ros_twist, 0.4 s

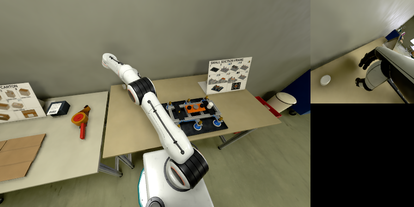R 784 204 110, -1 0 -100, 37 -93 0, 46, tips 21 33 177, 34 100 178, 9 100 178, -14 57 93, -30 55 84. Base. Camera 18 144 725, 62 -12 -78, -19 -98 0

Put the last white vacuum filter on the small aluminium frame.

twist: {linear: {x: 0.086, y: 0.126, z: -0.023}, angular: {x: -0.01, y: 0.00, z: 0.71}}
gripper: {position: 0.046}
thumb: {thumb_x: 0.000, thumb_y: 0.000, thumb_z: 0.000}
index: {index_x: 0.000, index_y: 0.000, index_z: 0.000}
middle: {middle_x: 0.000, middle_y: 0.000, middle_z: 0.000}
ring: {ring_x: 0.000, ring_y: 0.000, ring_z: 0.000}
little: {little_x: 0.000, little_y: 0.000, little_z: 0.000}
cmd_vel: {linear: {x: 0.000, y: 0.000}, angular: {z: 0.000}}
